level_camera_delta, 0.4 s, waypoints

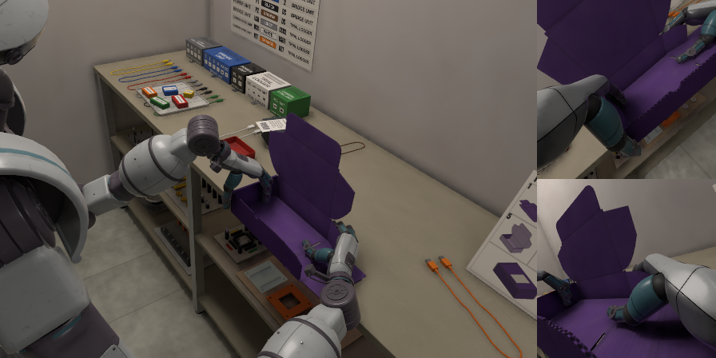R 190 830 915, -38 45 81, 71 -43 57, 60, tips 42 23 153, 30 103 155, 6 103 155. L -19 809 1052, 0 100 -1, -92 0 -40, 98, tips 21 0 153, 30 -117 154, 11 -119 154. Base. Camera 1697, 3 57 82, 100 -6 0

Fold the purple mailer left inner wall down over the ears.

R501501501500500500510t479489501i500498501m500500500 L501501501500500500501t500502499i500499499m492502499 B500500500
